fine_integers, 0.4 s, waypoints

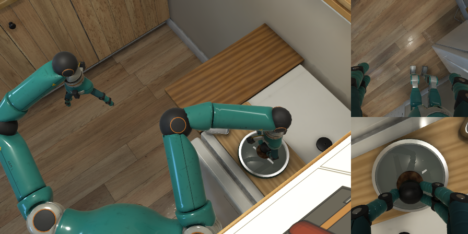R 415 -433 940, 0 0 -100, 93 37 0, 31, tips 0 -24 144, 12 24 146, -12 24 146. L 495 184 1064, 0 0 -100, 0 -100 0, 126, tips 0 75 145, 12 -74 147, -12 -74 147. Base. Camera -41 -253 2141, 42 11 -90, 10 -99 -8
41451,-43346,94029,17552,26010,18,3065,0,-2388,14438,1151,2400,14600,-1151,2374,14563,49473,18359,106436,31405,11,17,12610,0,7515,14544,1152,-7407,14654,-1151,-7407,14654,0,0,0

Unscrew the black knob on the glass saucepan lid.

41506,-43393,93837,6397,30783,11,1607,0,-1286,14138,1152,1502,14400,-1151,1577,14363,49511,18367,106346,31409,6,2,12610,0,7515,14544,1152,-7407,14654,-1151,-7407,14654,-7,-7,0
